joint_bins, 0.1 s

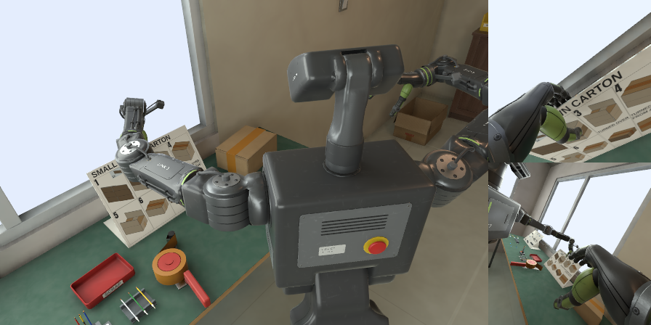R joints 115 60 -123 68 3 90 97, 456 -279 436, -19 64 -75, 10 77 63, 89, tips 15 -5 124, 21 99 126, 4 99 125, -13 99 122, -27 98 106. L joints 82 48 -74 43 64 -72 36, 612 525 243, -16 -14 -98, -74 -64 21, 57, tips 15 -11 124, 21 -83 125, 4 -83 125, -13 -83 121, -27 -85 109. Torso joints 473. Base. Camera -484 208 942, 81 -4 -58, -9 -99 -6

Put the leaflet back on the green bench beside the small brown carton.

128 128 128 128 128 128 128 236 128 128 128 128 128 128 128 128 128 128 128 128 128 128 128 128 128 128 128 128 128 128 152 128 128 128 128 128 128 128 128 128 128 128 128 128 128 128 128 128 128 128
